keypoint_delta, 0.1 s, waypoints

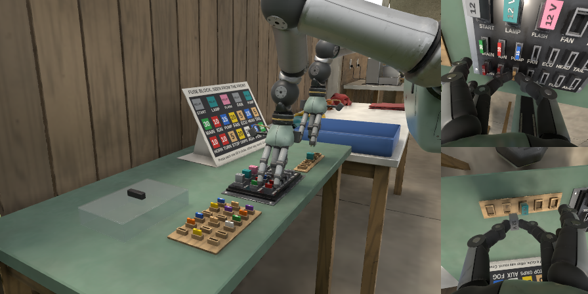R 332 284 1184, -6 99 -10, -52 -12 -85, 9, tips 0 -15 144, 23 80 144, 0 12 146, -23 85 142. L 160 327 905, -7 99 -11, 47 13 87, 1, tips 0 9 145, 23 -78 145, 0 -10 147, -23 -77 145. Base. Camera 373, 0 26 97, 100 1 0

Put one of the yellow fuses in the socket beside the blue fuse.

R453487461494500493503502508t500523489i500499501m500469481r500500500 L497483496502500505498499497t500503499i500499500m500499499r500499500 B500500500
